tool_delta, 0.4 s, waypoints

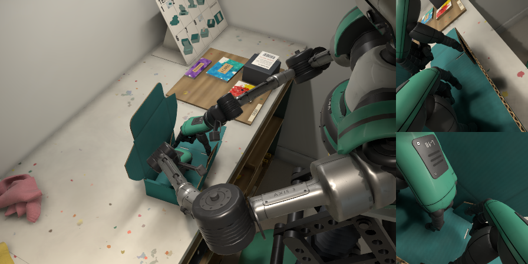R 2 859 804, 0 100 2, -96 0 26, 70, tips 16 -10 123, 15 106 123, 6 44 74, -10 40 66, -22 39 59. L -26 890 713, -1 100 0, -35 0 -94, 44, tips 14 -7 123, 15 -88 124, 6 -43 74, -10 -40 66, -21 -39 60. Base. Camera 906, 2 70 72, 100 -2 0

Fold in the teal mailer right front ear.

R498502501500500500506t500495497i500504498m500500500r500500500l500500500 L503506517497501501485t499491500i502513500m500500500r500500500l501500500 B500500500
